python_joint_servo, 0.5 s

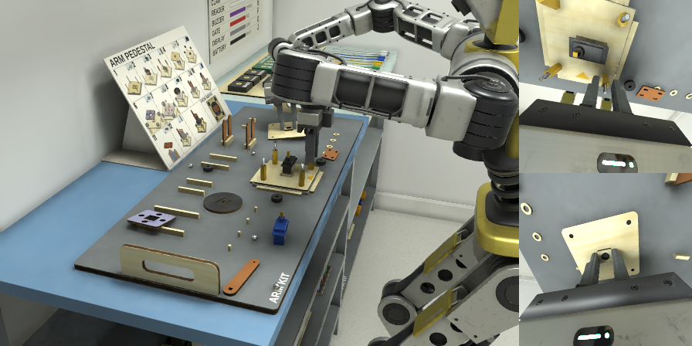R joints 102 35 -122 74 -70 77 -77, 515 -257 36, -12 -4 -99, 94 32 -12, 23. L joints 98 9 -103 96 -83 78 -93, 386 -30 62, -1 0 -100, 3 -100 0, 23. Torso joints 360. Base. Camera 97 1110 588, 31 -84 -44, -94 -35 1
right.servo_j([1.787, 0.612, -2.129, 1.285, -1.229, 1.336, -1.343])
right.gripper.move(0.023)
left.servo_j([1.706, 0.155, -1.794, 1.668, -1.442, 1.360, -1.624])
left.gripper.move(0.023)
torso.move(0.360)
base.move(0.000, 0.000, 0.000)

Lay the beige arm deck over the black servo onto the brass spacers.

right.servo_j([1.810, 0.613, -2.121, 1.299, -1.223, 1.357, -1.332])
right.gripper.move(0.010)
left.servo_j([1.800, 0.241, -1.752, 1.728, -1.356, 1.416, -1.606])
left.gripper.move(0.026)
